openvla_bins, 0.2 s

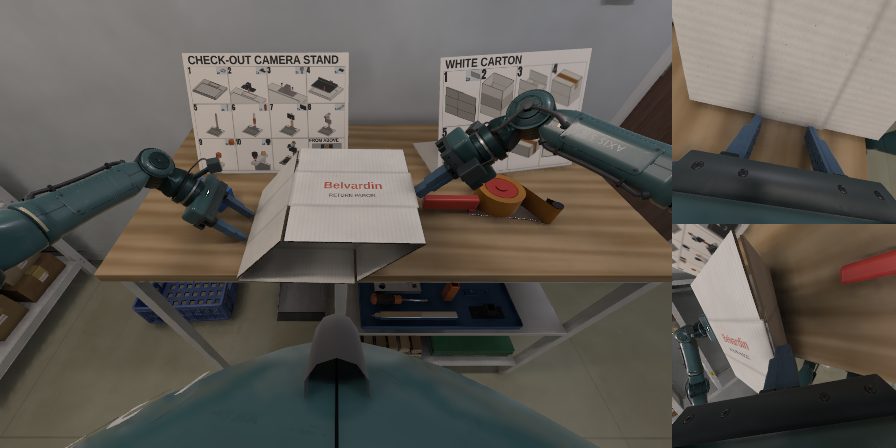R 170 -68 556, -67 50 55, 74 46 49, 0. L -215 0 650, 65 51 56, -2 75 -66, 60. Base. Head 0 48. Camera 1349, 0 -67 -74

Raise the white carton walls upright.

138 126 126 128 125 130 2 128 128 128 128 128 128 139 128 128 128 128 128
